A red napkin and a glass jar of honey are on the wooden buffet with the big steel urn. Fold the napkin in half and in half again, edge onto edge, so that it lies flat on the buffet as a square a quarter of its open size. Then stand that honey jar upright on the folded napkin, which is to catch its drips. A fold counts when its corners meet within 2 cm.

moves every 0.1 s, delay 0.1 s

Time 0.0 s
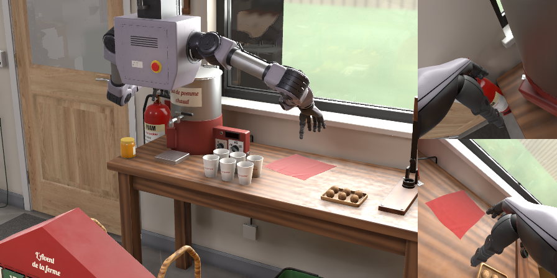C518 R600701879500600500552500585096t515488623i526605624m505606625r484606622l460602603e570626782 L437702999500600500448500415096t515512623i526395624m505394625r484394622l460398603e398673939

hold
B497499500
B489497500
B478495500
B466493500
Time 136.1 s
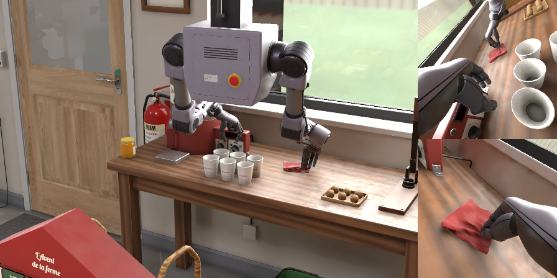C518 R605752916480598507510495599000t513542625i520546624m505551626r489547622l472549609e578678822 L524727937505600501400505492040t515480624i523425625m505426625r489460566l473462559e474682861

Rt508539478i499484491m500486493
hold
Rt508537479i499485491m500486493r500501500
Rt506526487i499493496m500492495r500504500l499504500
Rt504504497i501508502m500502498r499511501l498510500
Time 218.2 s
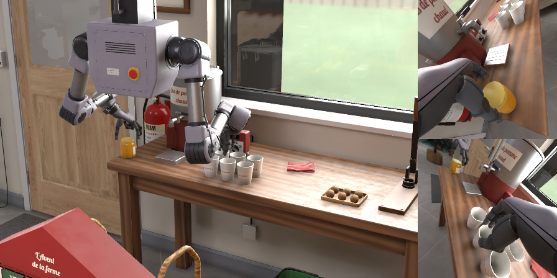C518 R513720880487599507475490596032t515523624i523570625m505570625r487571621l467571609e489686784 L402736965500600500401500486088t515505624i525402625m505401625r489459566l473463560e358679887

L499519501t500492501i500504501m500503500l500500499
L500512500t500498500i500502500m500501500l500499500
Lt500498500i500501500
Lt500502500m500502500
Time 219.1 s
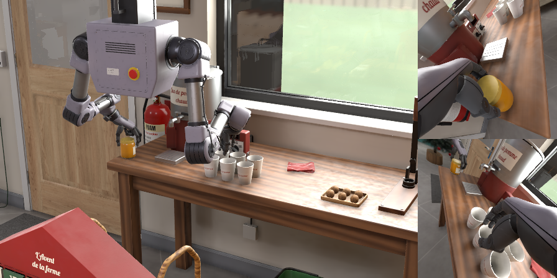C518 R513720880487599507475489596032t515523624i523570625m505570625r487571621l467571609e489686784 L402741965500600500401500486066t515494625i524414626m505413625r489459566l473462560e360680887

L500500500t500502500i500504500m500506500
Li500499500m500505500
Lt501493500i500503500
Lt501476498i499511499m500510498r500500498l500500498
Lt502462494i499518498m500516496r500500497
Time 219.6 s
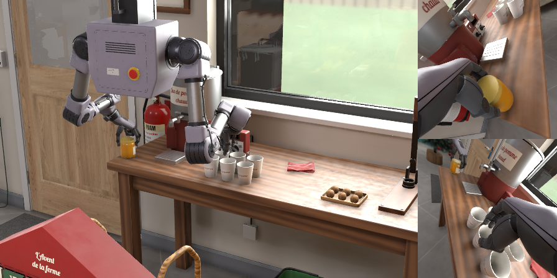C518 R513720880487599507475489596032t515523624i523570625m505570625r487571621l467571609e489686784 L402741965500600500401500486062t515494625i524415625m505417626r489459565l473462559e360680887

Lt503460492i498520498m500519495l500500497
Lt503459491i498521497m500520494r500500497
Lt504460491r500500497l500500498
Ll500500498
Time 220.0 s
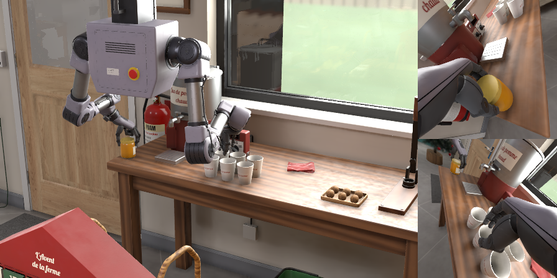C518 R513720880487599507475489596032t515523624i523570625m505570625r487571621l467571609e489686784 L402741965500600500401500486060t514492624i524416625m505418625r489459561l473462556e360680887

Lt504462492m500520495r500500497l500500498
Lt504464494i498519498m500518496l500500498
Lt503467494i499518498m500517496r500499497l500499498
Lt503470495i499516498m500515496l500499498
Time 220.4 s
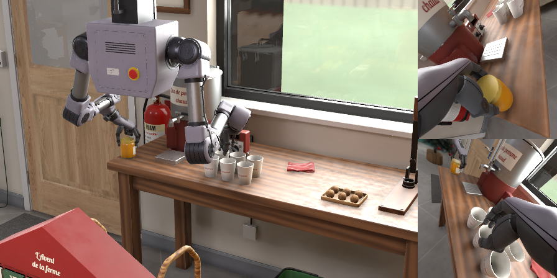C518 R513720880487599507475489596032t515523624i523570625m505570625r487571621l467571609e489686784 L402741965500600500401500486061t514492624i524416625m505418625r488459558l473461554e360680887

L501499500t503472496i499515499m500514497r500499498l500499498
Lt503473496r500499499l500499498
Lt503473497i499514499r500499499
Ll500499499
hold
L500493500t504462492i498520497m500518495
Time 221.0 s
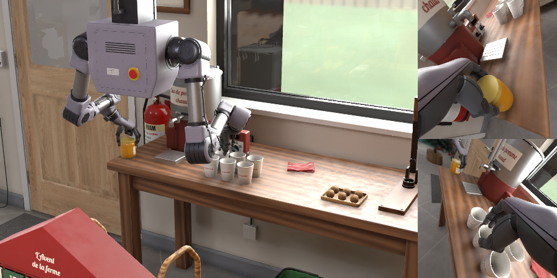C518 R513720880487599507475490596032t515523624i523570625m505570625r487571621l467571609e489686784 L402741965500600500401500486061t514493624i524416625m505418625r488457556l472460551e360680887

L500482499t504459491m500519495
L500470499t504458491i498522497m500521495
L499461497
L498460490
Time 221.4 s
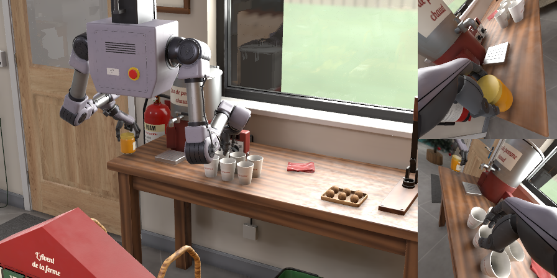C518 R513720880487599507475489596032t515523624i523570625m505570625r487571621l467571609e489686784 L402731964500600501401500485060t515493624i524416625m505419625r488457556l472460551e355679886

L495462480
L493465472
L493467469
L494472472
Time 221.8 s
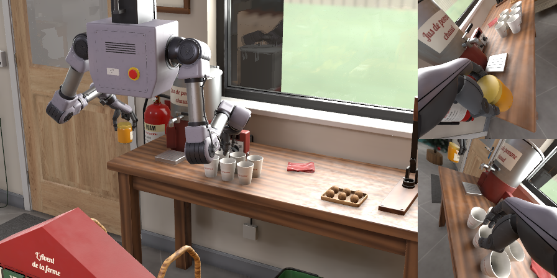C518 R513720880487599507475489596032t515523624i523570625m505570625r487571621l467571609e489686783 L399716954500600501401500485060t515493624i524416625m505419625r488457556l472460551e340673881

L495479477
L497487486
L499493494
hold
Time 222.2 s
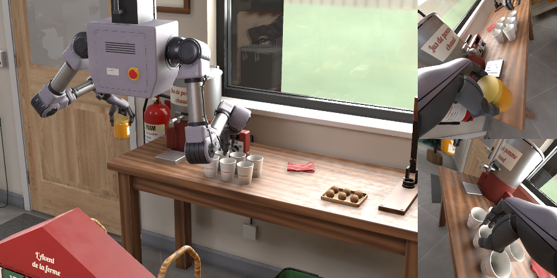C518 R513720880487599507475489596032t515523624i523570625m505570625r487571621l467571609e489686784 L398710948500600501401500485060t515493624i524416625m505419625r488457556l472460551e330667878

hold
hold
hold
B500499500
B499493500
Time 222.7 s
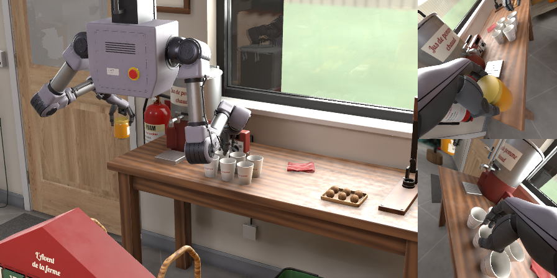C518 R513720880487599507475490596032t515523624i523570625m505570625r487571621l467571609e489686784 L398710948500600500401500486060t515493624i524416625m505419625r488457556l472460551e331667879

L500499500 B498481500
B497467500
B496455501
B495445501
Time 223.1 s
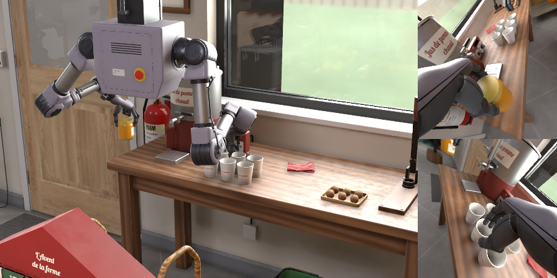C518 R523720874487599507475490596032t515523624i523570625m505570625r487571621l467571609e499686778 L408710942500600500401500485060t515493624i524417625m505419625r488457556l472460551e341667872

B494439501
B494434501
B493433501
B494437500
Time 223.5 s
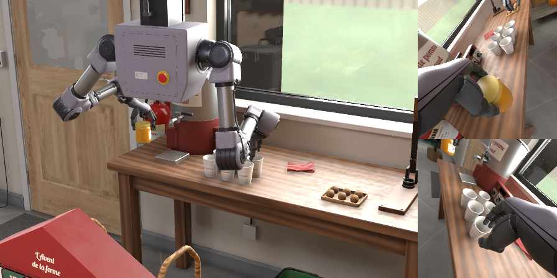C518 R546720860487599507475490596032t515523624i523570625m505570625r487571621l467571609e522686764 L431710928500600500401500485060t515493624i524417625m505419625r488457556l472460551e363667858

B494443500
B496453501
B497463501
B498476500
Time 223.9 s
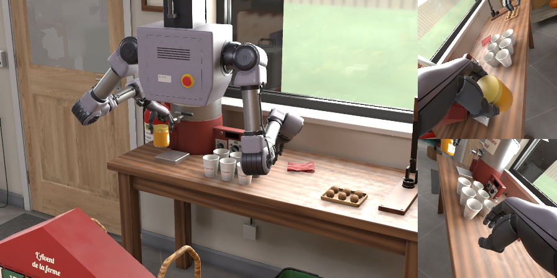C518 R564720850487599507475490596032t515523624i523570625m505570625r487571621l467571609e540686754 L449711917500600500401500485060t515493624i524417625m505419625r488457556l472460551e381667848

B499489499
B503495492
B509492479
B517485464
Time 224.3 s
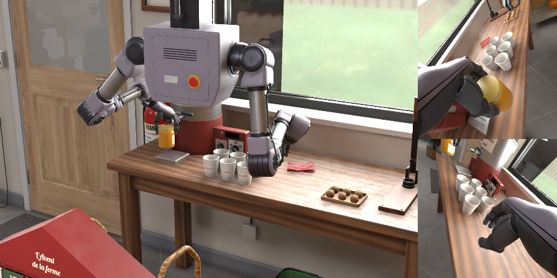C518 R570720846487599508479489597032t515523624i523570625m505570625r487571621l467571609e543686751 L457710918500600501401500489060t515493624i524417625m505419625r488457556l472460551e386667850

B523477450
B527471438
B530466429
B533464424
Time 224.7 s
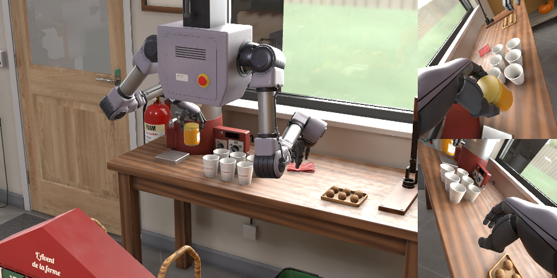C518 R595720834489599510496489599032t515523624i523570625m505570625r487571621l467571609e550686746 L498710925500600500400500507060t515493624i524417625m505419625r488457556l472460551e412667869

B533464424
B533465425
B529468432
B526472439
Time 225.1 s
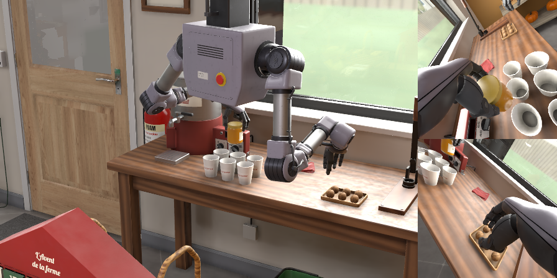C518 R621720815491599512517489598032t515523624i523570625m505570625r487571621l467571609e559686738 L544710924500600500404500528060t515493624i524417625m505419625r488457556l472460551e450667888

B521478452
B515485466
B508492481
hold
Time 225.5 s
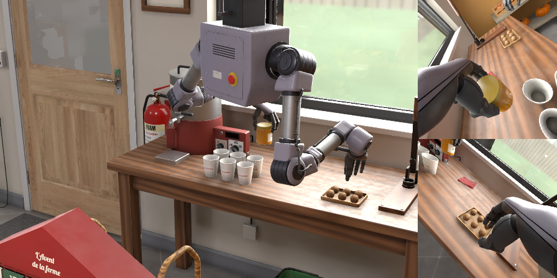C518 R630720806492599513525489596032t515523624i523570625m505570625r487571621l467571609e562686733 L563710921500600500407500536060t515493624i524417625m505419625r488457556l472460551e470667894

hold
hold
hold
hold
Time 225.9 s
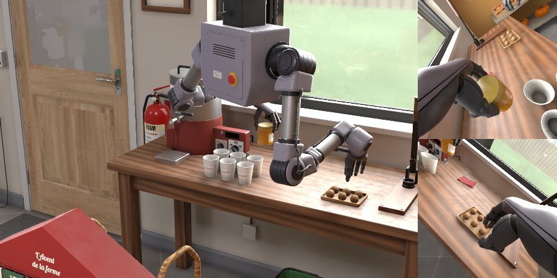C518 R629720806492599513525490596032t515523624i523570625m505570625r487571621l467571609e561686733 L562710921500600500407500536060t515493624i524417625m505419625r488457556l472460551e469667894

hold
hold
L512503501500498500500
L526509503500497500500
L541514503500495500500
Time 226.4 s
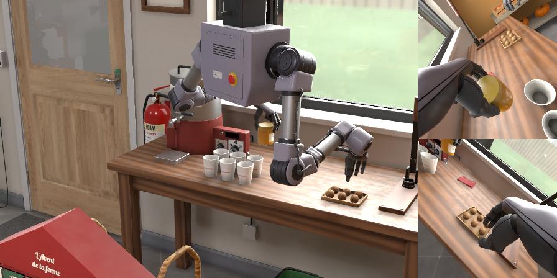C518 R629720806492599513525489596032t515523624i523570625m505570625r487571621l467571609e561686733 L564712921500600500406500534060t515493624i524417625m505419625r488457556l472460551e476673890

L548516503500494500500
L552518503500494500500
L552518503500494500500
L550519503500494500500
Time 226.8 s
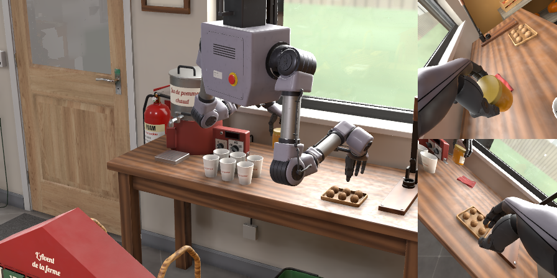C518 R629720806493599513525490596032t515523624i523570625m505570625r487571621l467571609e561686734 L584719923500600499404500527060t515493624i524417625m505419625r488457556l472460551e504684879

L544520502501494500500
L532522502501496500500
L522524501
L512525501
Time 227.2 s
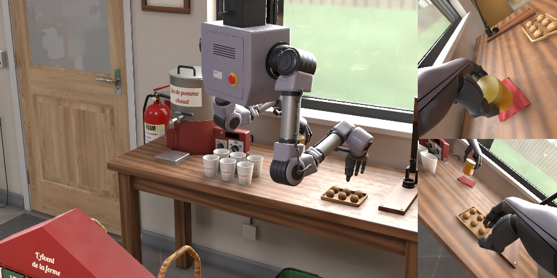C518 R629720806493599513525490596032t515523624i523570625m505570625r487571621l467571609e561686733 L600729923500600499402500520060t515493624i524417625m505419625r488457556l472460551e521684875

L507524500
L503519499
L501511499
L500507499
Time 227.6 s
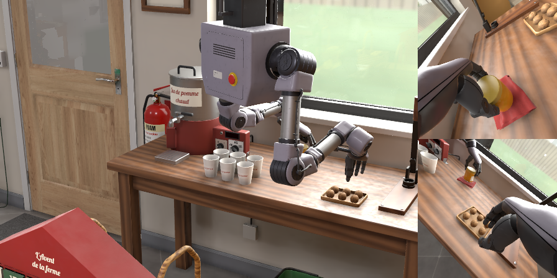C518 R629720806492599513525490596032t515523624i523570625m505570625r487571621l467571609e561686733 L602738923500600500402500520060t515493624i524417625m505419625r488457556l472460551e523684874

L500505499
L500503499
hold
hold
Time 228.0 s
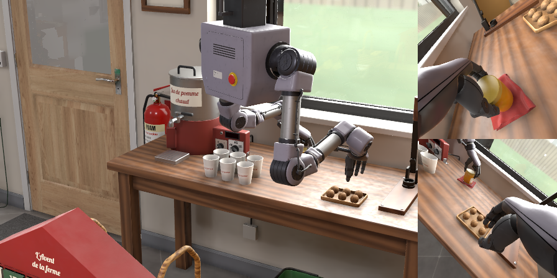C518 R629720806492599513525490596032t515523624i523570625m505570625r487571621l467571609e561686733 L602740922500600500402500520060t515493624i524417625m505419625r488457556l472460551e523684873

L500500500
L500501500t503467495i499516498m500515496
L500501500t501489500i500505500m500505499
Lt500501500i500499500m500499500
hold
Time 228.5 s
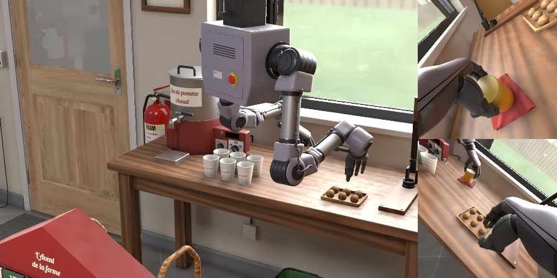C518 R629720806492599513525489596032t515523624i523570625m505570625r487571621l467571609e561686733 L602740922500600500402500520063t515495625i524416626m505418625r488457556l472460551e523684873

Li500499500m500499500
Lt500499500i500499500m500499500
Lt500502500i500497500m500497500
Lt500505500i501494500m500492500r500501503l500501502
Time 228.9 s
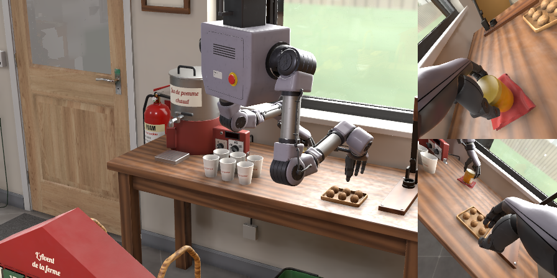C518 R629720806492599513525489596032t515523624i523570625m505570625r487571621l467571609e561686733 L602741922500600500402500520068t514497624i524413626m505415625r488457556l472460551e523684873

Lt501507500i501491500m500490500r500502506l500501504
Li501492500m500491500r500503507l500501504
Lr500501506l500501505
Lt500499500i500499500r500500504l500501504
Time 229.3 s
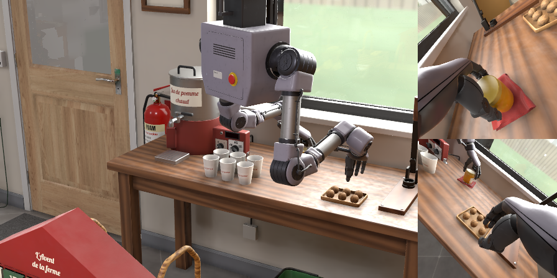C518 R629720806492599513525489596032t515523624i523570625m505570625r487571621l467571609e561686733 L602741922500600500402500520083t515503624i525404626m505406626r489460563l473461556e523684873

L500498500t500501500i500499500m500498500r500500503l500501504
L500489500t500501500l500501502
L499478500i500498500m500498500r500500501
L498471501t500501500m500498500
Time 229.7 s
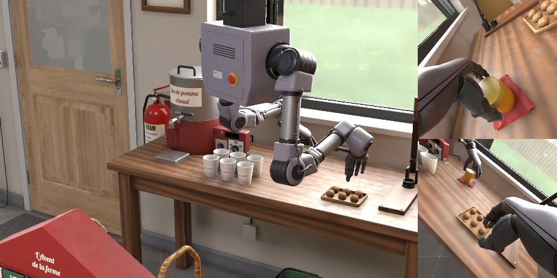C518 R629720806492599513525489596032t515523624i523570625m505570625r487571621l467571609e561686733 L602735922501600500402500520086t515504624i525403626m505403626r489460566l473462559e523684873

L495469501
L485471502
L473473504
L464476506
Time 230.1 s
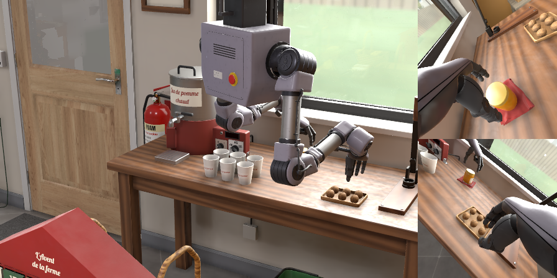C518 R629720806492599513525489596032t515523624i523570625m505570625r487571621l467571609e562686733 L595723924501600500402500520087t515504624i525402626m505402626r489460566l473462559e516684875

L464479507
L471484505
L478488503
L489494501
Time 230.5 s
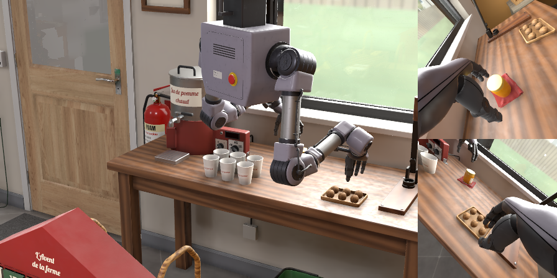C518 R629720806492599513525489596032t515523624i523570625m505570625r487571621l467571609e562686733 L584717926500600500402500520087t515504624i525402626m505402626r489460566l473462559e501683881

L497498501
hold
hold
hold
hold
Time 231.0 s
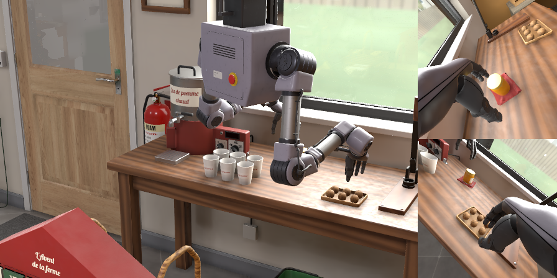C518 R629720806492599513525489596032t515523624i523570625m505570625r487571621l467571609e561686733 L583716926500600500402500520087t515504624i525402626m505402626r489460566l473462559e499682882

L499500500
L499501501
L499501501
hold
hold
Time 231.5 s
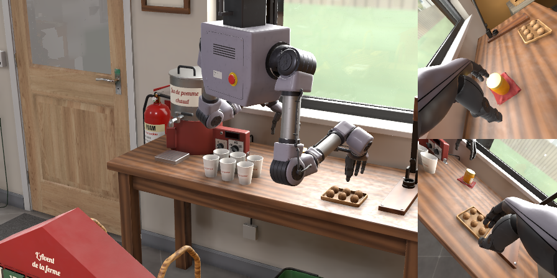C518 R629720806492599513525489596032t515523624i523570625m505570625r487571621l467571609e561686733 L583716926500600500402500520087t515504624i525402626m505402626r489460566l473462559e499682882

hold
hold
hold
hold
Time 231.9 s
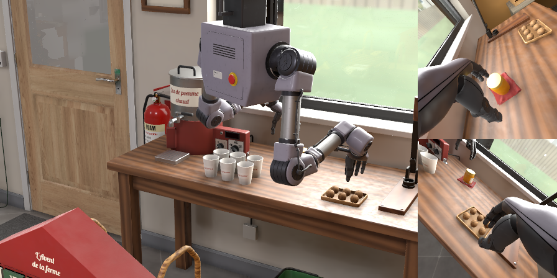C518 R629720806492599513525489596032t515523624i523570625m505570625r487571621l467571609e561686733 L583716926500600500402500520087t515504624i525402626m505402626r489460566l473462559e499682882

hold
hold
hold
hold
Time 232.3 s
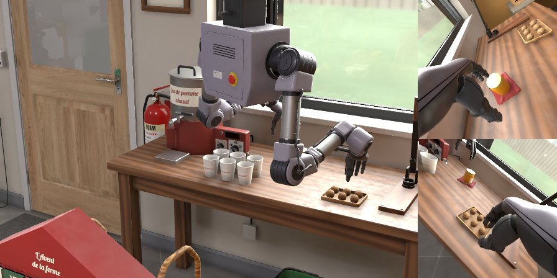C518 R629720806492599513525489596032t515523624i523570625m505570625r487571621l467571609e561686733 L583716926500600500402500520087t515504624i525402626m505402626r489460566l473462559e499682882

done
